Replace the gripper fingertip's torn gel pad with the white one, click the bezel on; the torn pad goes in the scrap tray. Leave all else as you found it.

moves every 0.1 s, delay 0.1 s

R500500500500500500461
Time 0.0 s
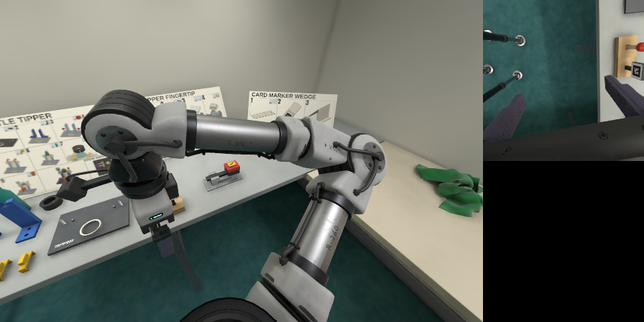C538 R457579295486599502443490582110e549547311 E490539

R503501507500504501500
R508502519500511502500
R511503528500516503500
R512503532500518504500
R513503534500519504500
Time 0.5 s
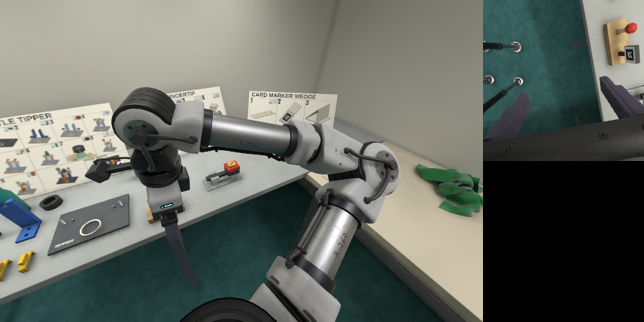C538 R460580304483599504458489590090e554550308 E490539

R514504534500519504500
R514504534500519504500
R513503534500519504500
R513503534500519504500
R514503534501519504500
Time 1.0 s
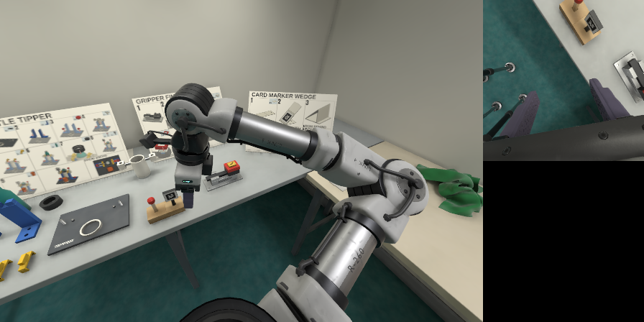C538 R467581323478597510493488599071e562554301 E490539

R514504534501519504500
R513503534500519504500
R513503533500519504500
R514504533500519504500
R514503534500519504500
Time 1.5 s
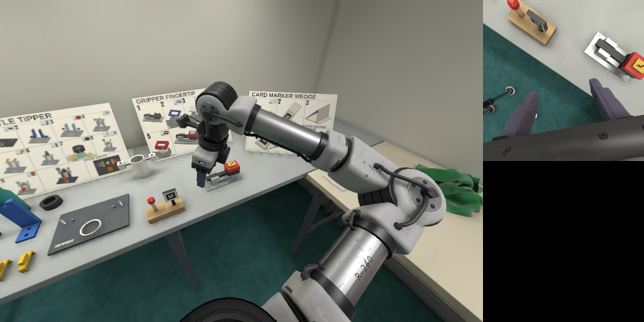C538 R475584343476595519533490594071e567556297 E490539

R514503534500519504500
R514503534500519504500
R515503534501519504500
R514504534501519504500
R514504534500519504500
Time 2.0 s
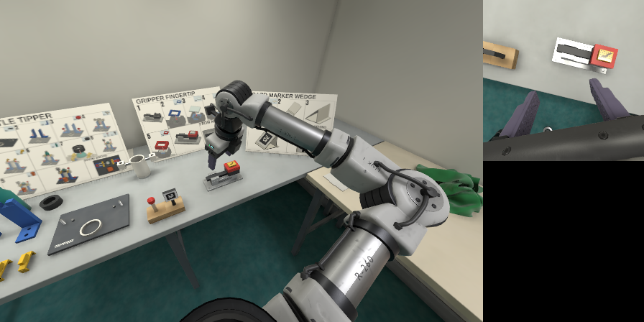C538 R482585359477594526562493578071e567556296 E490539

R514503534500519504500
R515503533500519503500
R513507530500517503500
R511513527501515503500
R508516519501511502500
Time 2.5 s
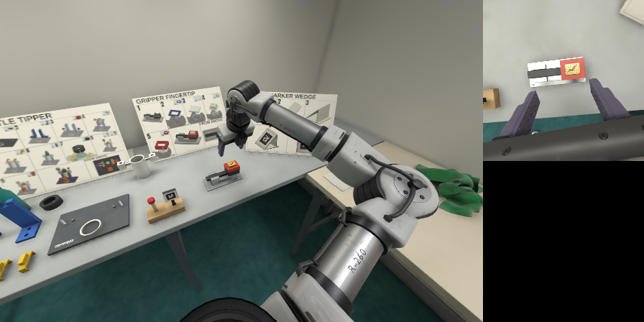C538 R489588377481592533585499553071e565556299 E490539

R504515508500505501500
R501510502
hold
hold
hold
R500500500 E509500
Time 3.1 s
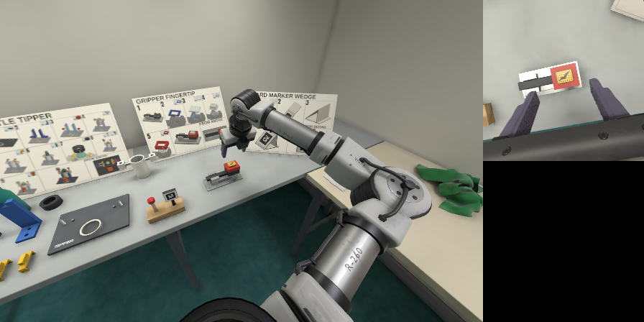C538 R490594381482592534588500547071e565559300 E490539

E533500
E566500
E599500
E623500
E633500
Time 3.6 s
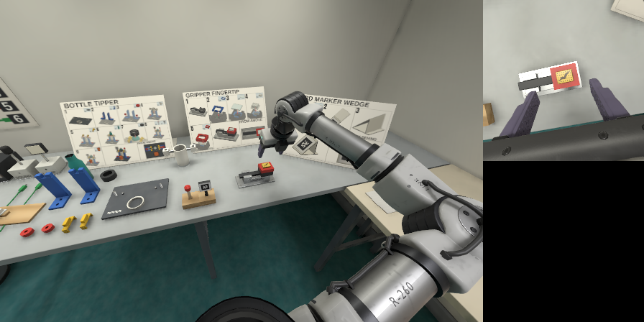C538 R545594374495592538599500513071e587559272 E510539

E628500
E607500
E574500
hold
hold
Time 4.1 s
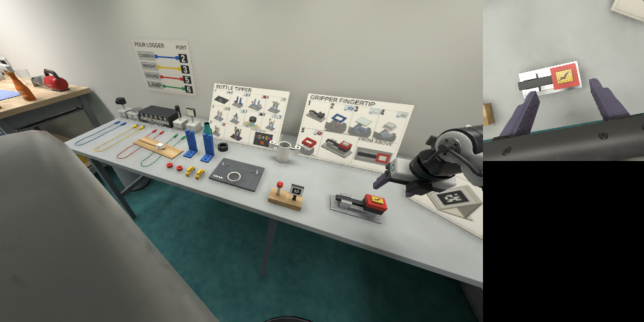C538 R612594332514592536593500463071e598559224 E540539

hold
hold
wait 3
E494500
E475500
E445500
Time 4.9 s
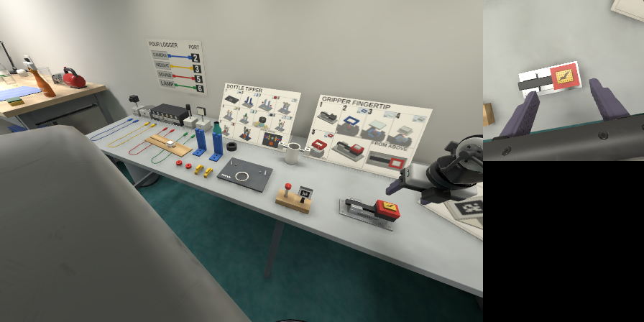C538 R614594330515592536592500461071e597559221 E541539

E413500
E383500
E361500
E348500
E345500
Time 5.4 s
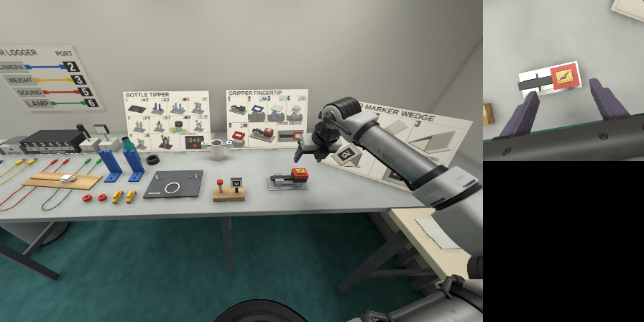C538 R545594374495592538599500514071e586559273 E510539

E353500
E370500
E396500
E429500
hold
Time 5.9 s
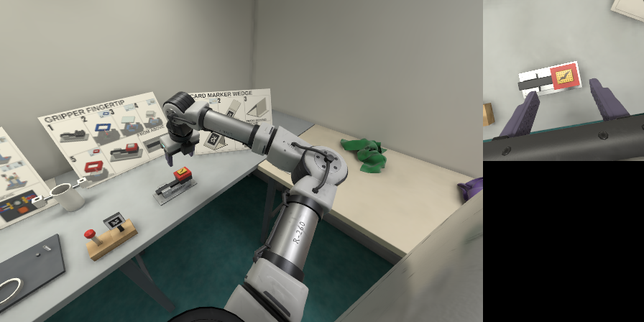C538 R437594367471592526566500575071e535559318 E469539

hold
hold
hold
hold
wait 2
R497510502
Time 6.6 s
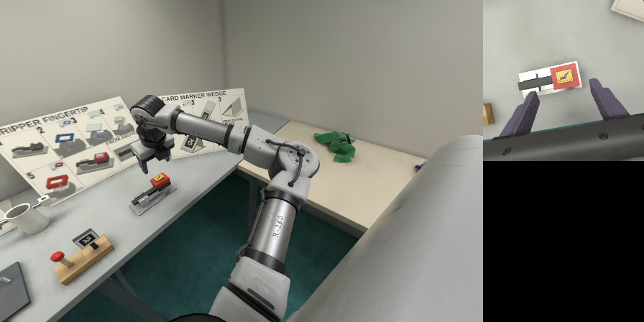C538 R424594361469592523559500581071e527559321 E464539

R494521505
R491530507
R490534508
R492533506
R495528504
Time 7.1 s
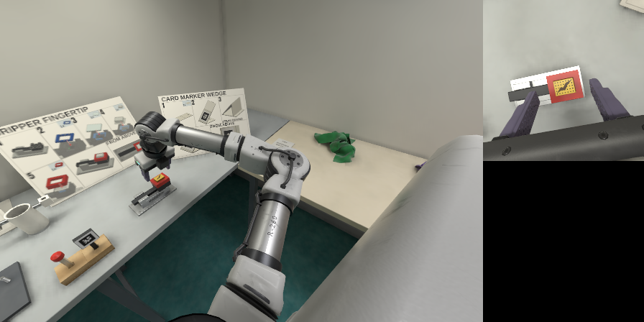C538 R421607364469592523559500581071e524564323 E464539

R497520502
R499513500
R500507500
R500502500500501500500
hold
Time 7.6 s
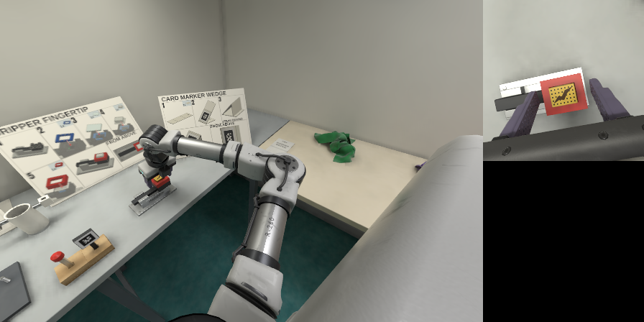C538 R419615365469592523559500581071e523569324 E464539

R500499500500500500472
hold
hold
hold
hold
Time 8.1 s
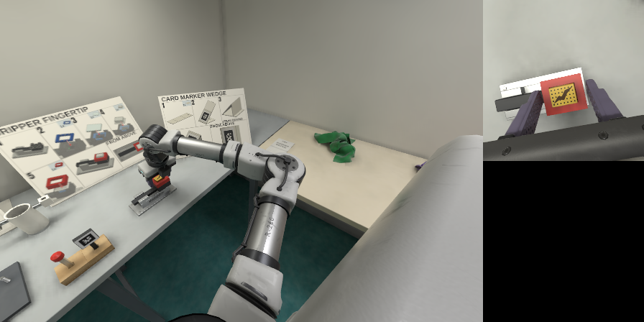C538 R419615365469592523559500581054e523569324 E464539

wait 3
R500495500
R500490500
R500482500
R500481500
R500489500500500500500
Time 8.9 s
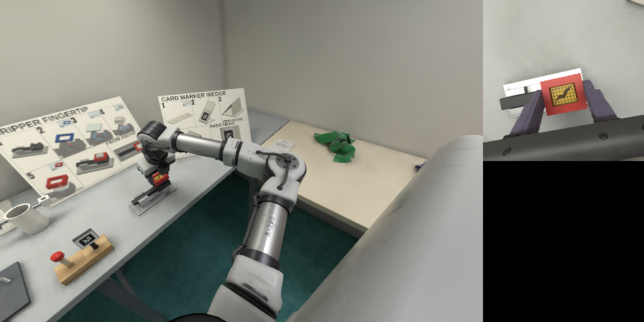C538 R419611365469592523559500581054e523567324 E464539

R500496500
hold
hold
R506500508
R514499517
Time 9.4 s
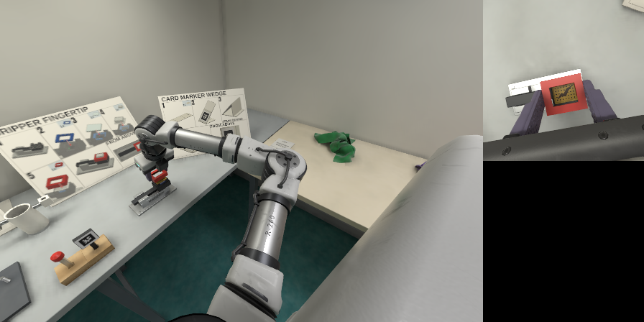C538 R419608365469592523559500581053e523565324 E464539

R521498527
R524500533
R526509535
R524519532
R516529521
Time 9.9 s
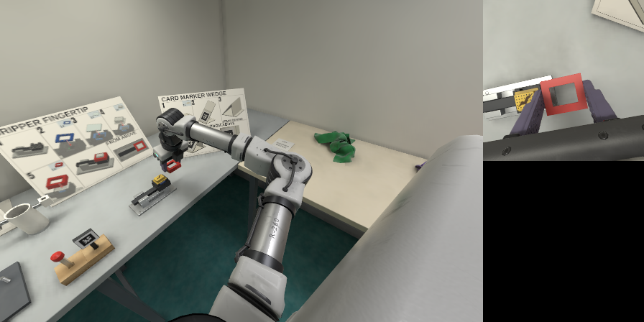C538 R431610381468592523559500581053e527569323 E464539

R507534510
R502532503e502520500
R500526500
R500520499
R500513500500500500518
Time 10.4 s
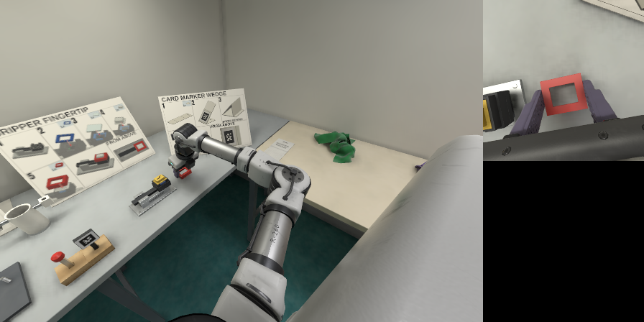C538 R434625385468592523559500581053e528577323 E464539

R500506500
hold
hold
hold
R500500500
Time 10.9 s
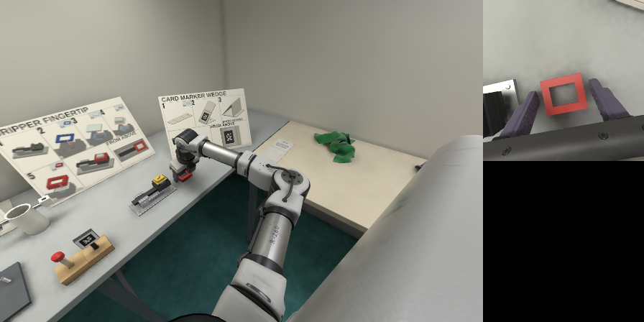C538 R434629385468592523559500581071e528579323 E464539

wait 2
R500488500
R500474500500500500476
R500460500
R498453498
R491454489
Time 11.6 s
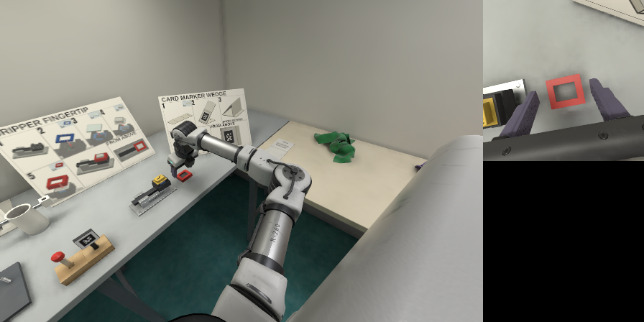C538 R434616385468592523559500581059e527571323 E464539

R483462477
R476477468
R473491465
R476501468
R482505475
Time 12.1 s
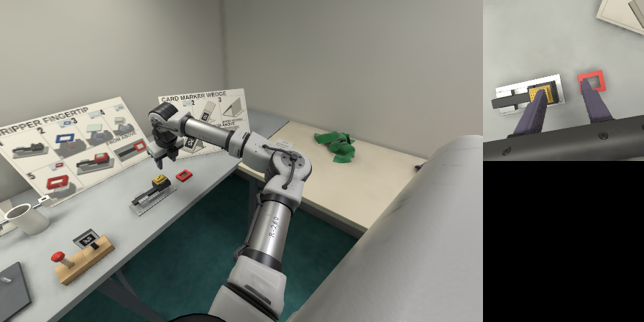C538 R425602373469592523559500581047e524564323 E464539

R489508485
R495509493
R498507497
hold
hold
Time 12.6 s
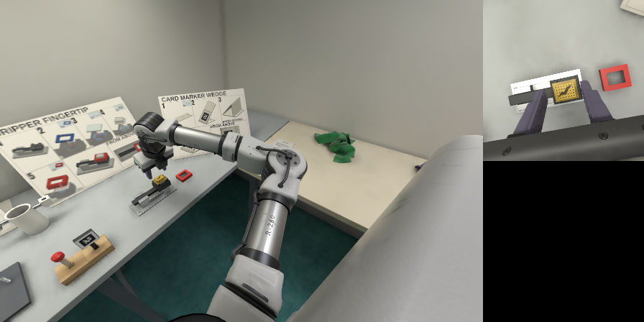C538 R419606365469592523559500581047e523564324 E464539

hold
R500508500
R500515500
R500516501
R501511500
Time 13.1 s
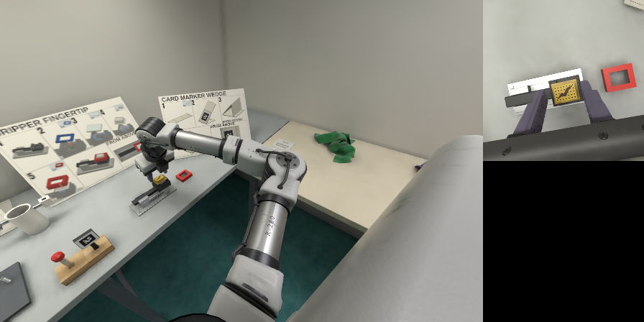C538 R419610365469592523559500581047e523566324 E464539

R500506500
R500502500
hold
R500500500500500500477
R500500500
hold
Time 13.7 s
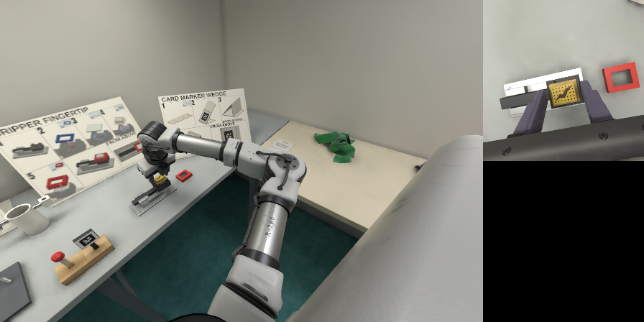C538 R419612365468592523559500581047e523567324 E464539

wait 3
R500500500500500500492
hold
hold
R500495500
R500490500
R500484500
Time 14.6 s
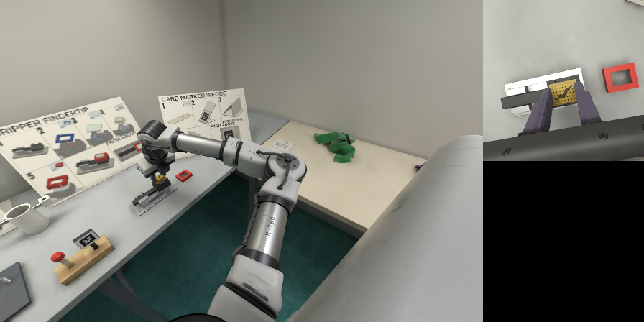C538 R419611365468592523559500581031e523567324 E464539

R500482500
R500488500
R500496500
hold
hold
R503489500500501500500
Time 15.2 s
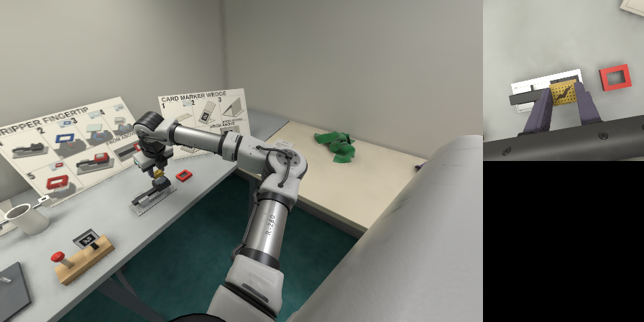C538 R419605365469592523559500581031e523564324 E464539

R508479500500503500500
R524476499501508501500
R539480498502513501500
R548483498502517501500
R551485498501518501500e536494476
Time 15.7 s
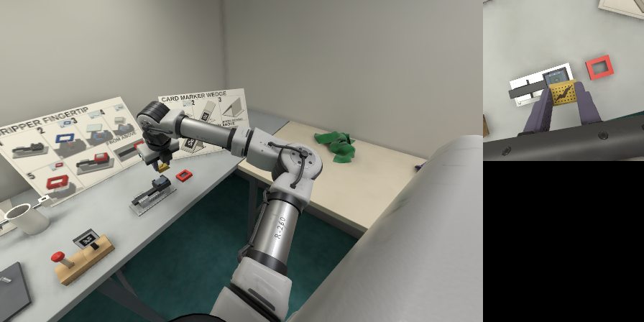C538 R429596365470591528568500573031e530559319 E464539

R551486499501518501500
R550486499501517501500
R545487498501515501500
R538489498501513501500
R530491499501511500500
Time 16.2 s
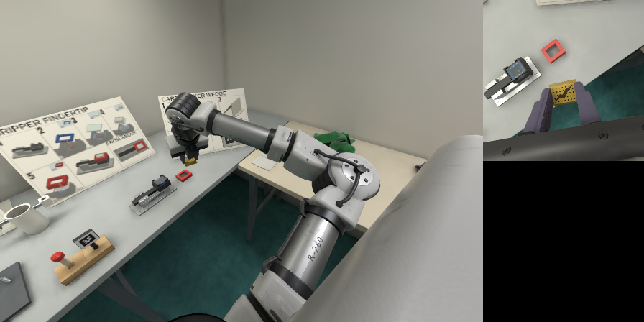C538 R458588364479590539589500546031e551555303 E464539

R523494499501508500500
R513497500500504500500
R504499500
hold
hold
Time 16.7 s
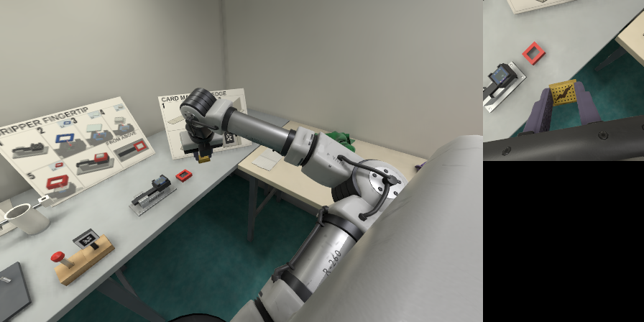C538 R466586364483589542593500537031e554554300 E464539

hold
R500497500
R500491500e500491500
R500484500e500483500
R500478500e500478500
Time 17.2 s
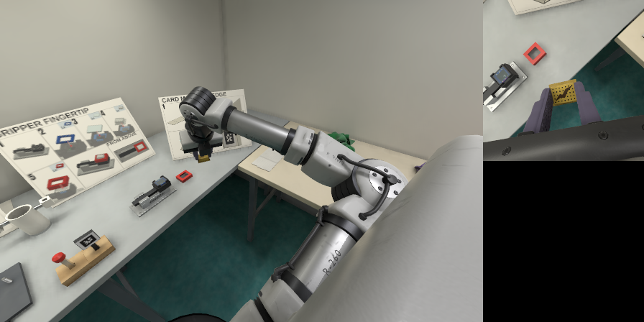C538 R466585364483589542593500537031e554555300 E464539

R500475500e499477500
R500475500e499477500
R500476500e500478500
R500478500e500478500
R500479500e500479500
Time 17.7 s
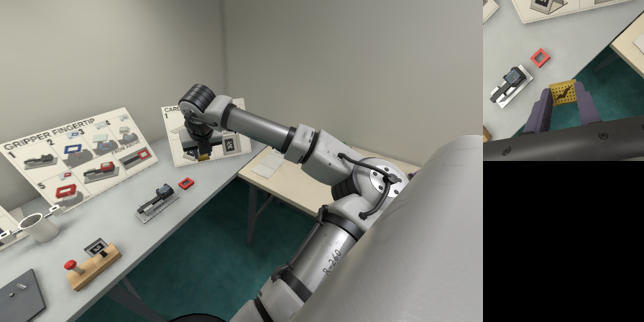C538 R466584363483589542593500537031e553553300 E464539

R500480500e500480500
R500479501e500480500
R500481501e500480500
R500480500e500480500
R500481500e501480500
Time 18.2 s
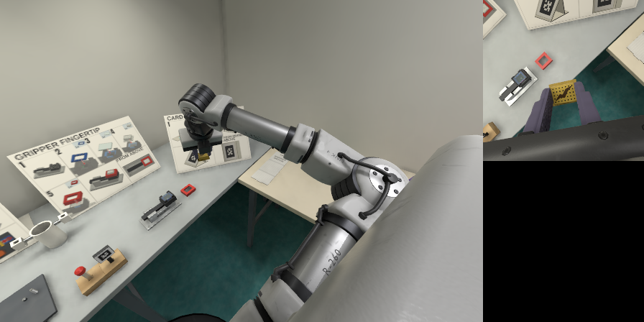C538 R466583364483589542593500537031e553553300 E464539

R500479500e500479500
R500480500e500480500
R500481500e501481500
R500486500e501482500
R500492500e501488500
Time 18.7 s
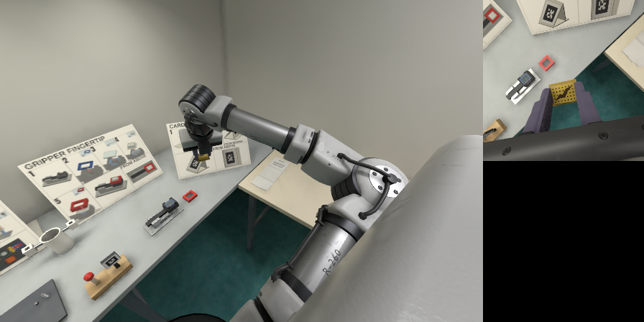C538 R466584364483589542593500537031e553554300 E464539

hold
hold
hold
hold
hold
B501499500
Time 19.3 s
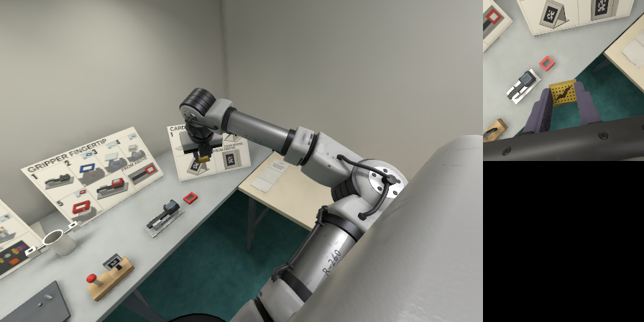C538 R466586364483589542593500537031e554554300 E464539

B507497500
B515493500
B523489500
B530485500
B537481500
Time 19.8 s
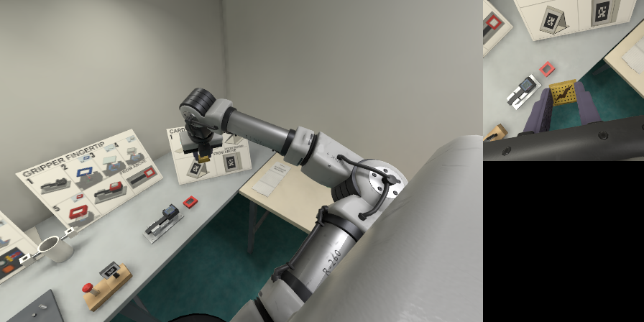C538 R466585364483589542593500537031e554554300 E464539

B544478500
B550475500
B554473500
B558471500
B561470500
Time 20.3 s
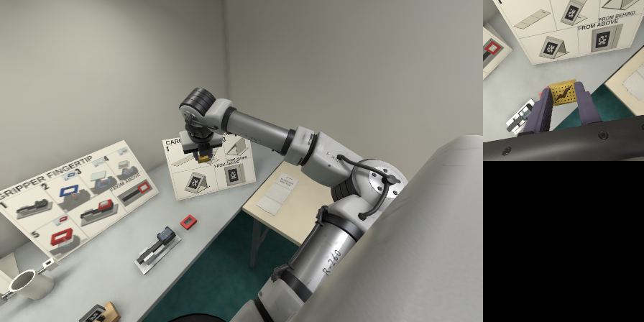C538 R466586364483589542593500537031e554554296 E464539

B562469500
B563468500
B562468500
B561470500
B558471500
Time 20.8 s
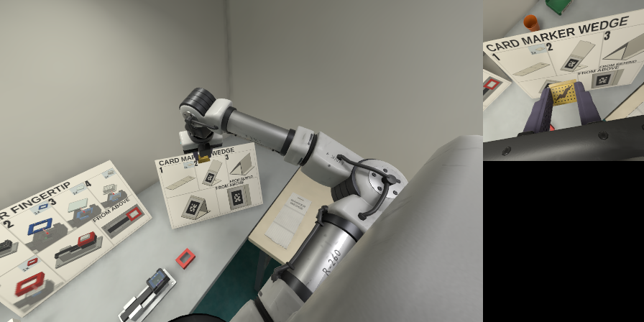C538 R466586364483589542593500537031e554554296 E464539

B555473500
B550475500
B545478499
B538481500
B532484500
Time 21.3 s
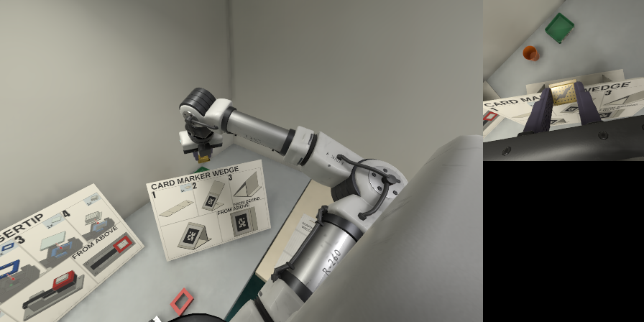C538 R466586364483589542593500537031e554554297 E464539

B524487500
B516492500
B508496500
R500498498501500500500
hold
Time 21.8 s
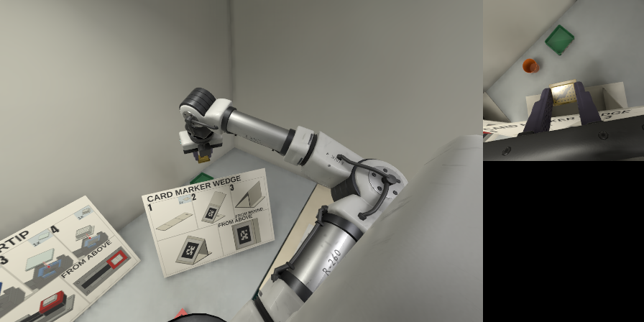C538 R466586364483589542593500537031e554554300 E464539

hold
hold
R499501502
R495502511
R491503522
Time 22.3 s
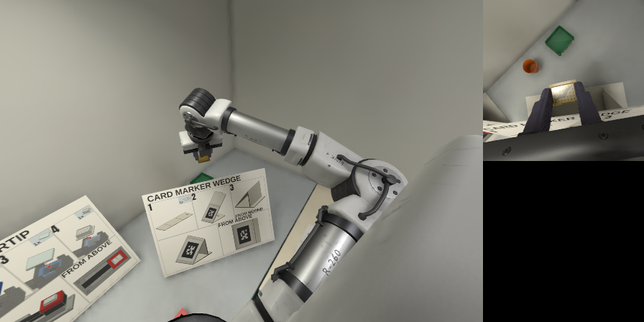C538 R465586364483589542593500537031e554554300 E464539

R486506534499500499500
R482508543
R479512546499500500500
R479515546499500500500
R481521545
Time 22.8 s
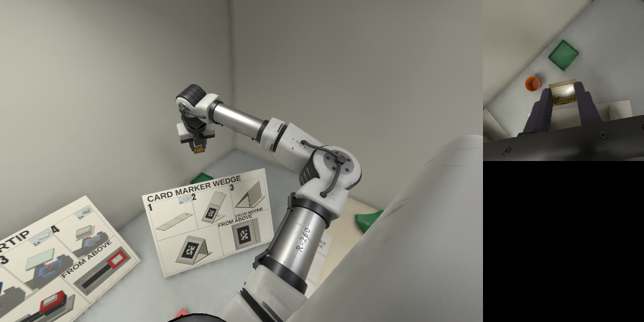C538 R455591387484590539593500538031e537556314 E464539

R482528542499501499500
R484535537
R486540532499500500500
R489544526
R491545521500500500500
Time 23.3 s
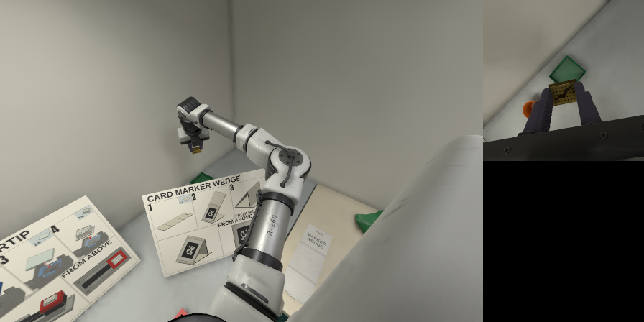C538 R447608405485592537593500537031e524563323 E464539

R494541516500500499500
R495534512
R496525508500500500500
R497518505499500500500
R499509503
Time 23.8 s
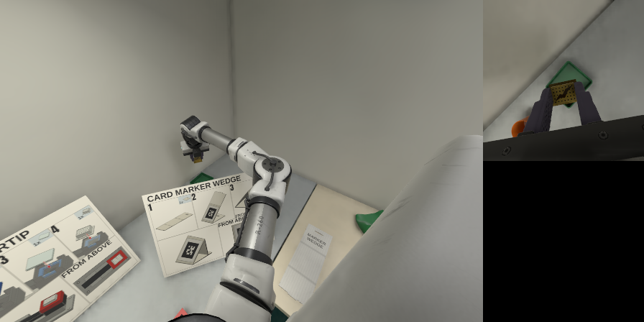C538 R444627412486592536593500537031e516574327 E464539

hold
R500501500
hold
hold
hold
R500499500e501494499
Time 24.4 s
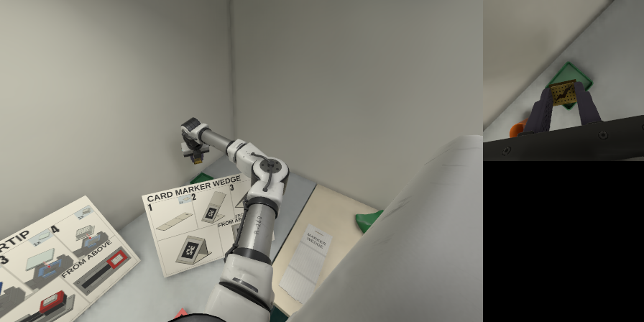C538 R444628412486592536593500537031e516574327 E464539

Re499480499
Re496467498
Re493463497
Re491466497
R500499500e489468496
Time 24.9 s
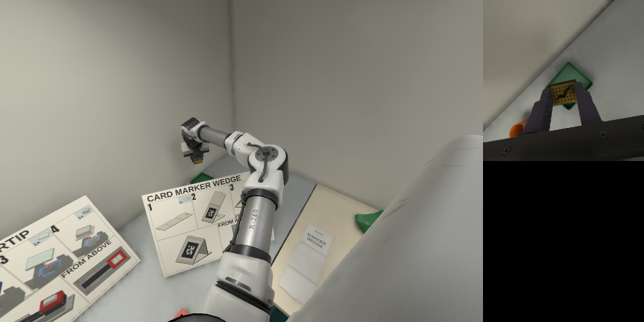C538 R444628412486592536593500537031e514562326 E464539

Re486469496
Re484470495
Re482473495
R500499500e481475495
Re486483496
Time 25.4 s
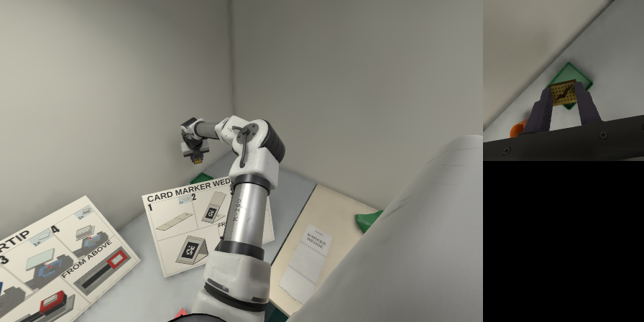C538 R444628412486592536593500537031e504544324 E464539

hold
hold
hold
R500512500e504510503
R500526501e508523507
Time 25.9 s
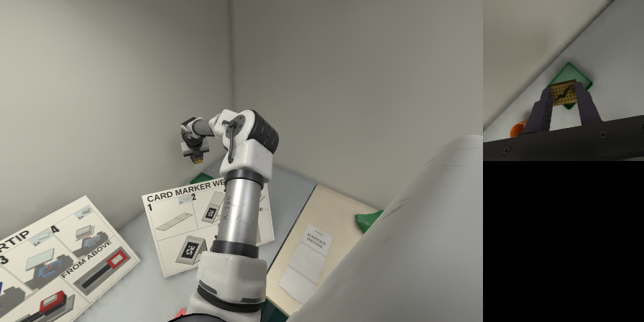C538 R444628412486592536593500537031e503544324 E464539

R500539501e511535510
R500544502e508539510
R500542501
R500536500501500500500
R500526500
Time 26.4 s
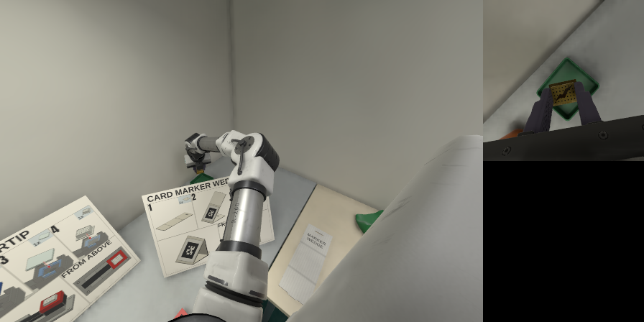C538 R444647412486592535593500537031e506558328 E464539

R500518500
R500509501
hold
hold
hold
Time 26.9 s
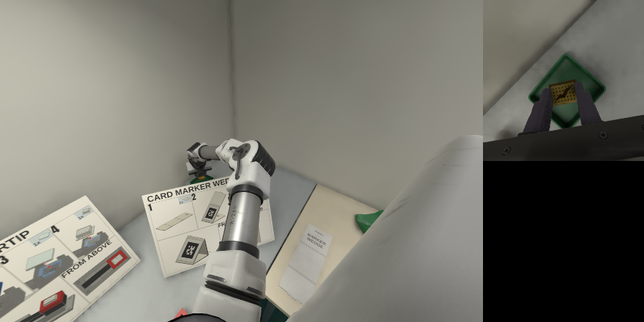C538 R444655413486592536593500537031e505563329 E464539

hold
R500508500
R500517500
R500521500
R500519500
R500514500
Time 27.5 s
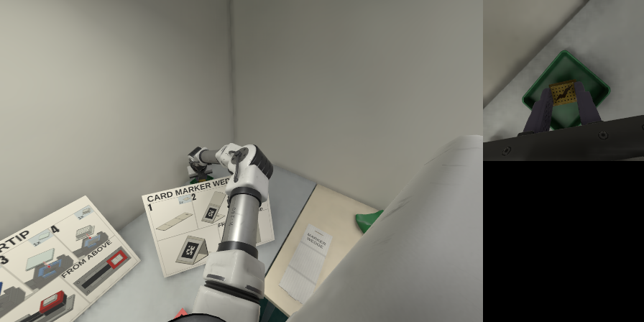C538 R444662413486592536593500537031e504566329 E464539

R500510500500500500516
hold
R500502500
hold
hold
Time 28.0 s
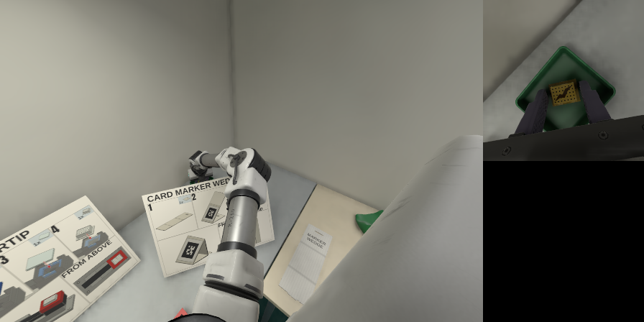C538 R444666413486592536593500537047e503569330 E464539

R500499500
hold
hold
R500487500
R500473500
R500459500
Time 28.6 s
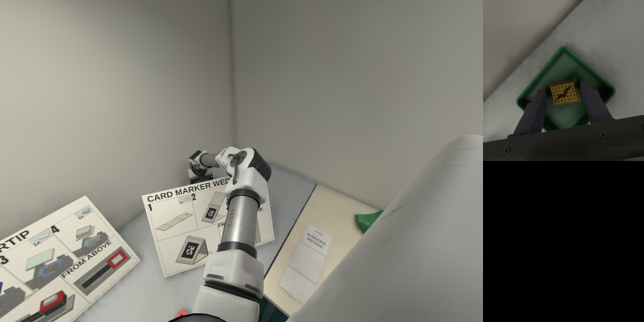C538 R444664413486592536593500537047e503568330 E464539

R500451499
R500446500
R500444499
R500445497e509475491
R502445494e513479490
